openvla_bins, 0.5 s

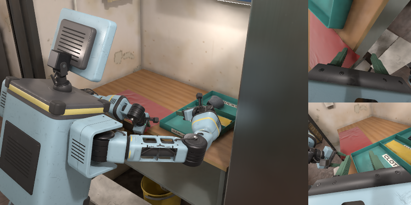R 148 44 1667, -47 -6 88, 87 -24 44, 55. L -45 158 1770, 21 52 83, -33 83 -44, 71. Base. Camera 969, 0 -88 -47

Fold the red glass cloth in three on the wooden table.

128 128 128 128 128 128 127 129 114 129 171 137 111 48 128 128 128
